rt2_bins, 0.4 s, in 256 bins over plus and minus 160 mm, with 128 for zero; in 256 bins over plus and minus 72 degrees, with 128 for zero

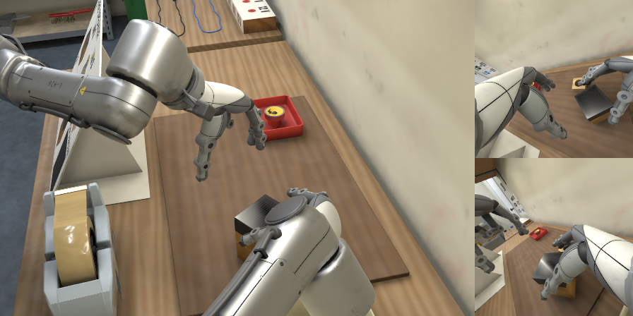R 573 108 110, -36 79 -50, 91 41 0, 101, tips 9 -8 133, 25 106 137, 7 111 135, -11 112 132. L 538 186 179, 1 0 -100, -90 -44 -1, 95, tips 10 5 134, 26 -107 135, 7 -107 135, -11 -44 71. Base. Camera 341 -431 668, 25 75 -61, 93 -35 -5

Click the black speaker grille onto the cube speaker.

0 128 127 174 128 128 128 7 128 128 128 128 128 128 128 128 128 128 128 128 128 128 128 128 128 128 22 128 128 128 128 128 128 128 128 128 128 128 128 128 128 128
